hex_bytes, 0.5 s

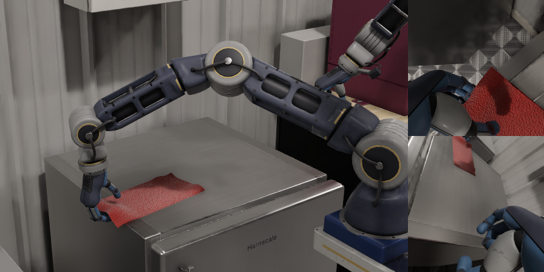R 320 598 1641, 0 100 0, -100 0 -3, 26, tips 14 13 90, 13 65 91, 5 36 63, -8 34 55. L -207 730 1372, 51 71 48, 51 -71 49, 37, tips 12 -15 104, 17 -64 105, 4 -64 105, -11 -64 102. Camera 745, 0 38 93, 100 -1 0

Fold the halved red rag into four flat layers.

800800800800800800AC58008008008008008008008008008008008007F87BF7E8800800800BE88037AA8017FF86C80080186B800800879800
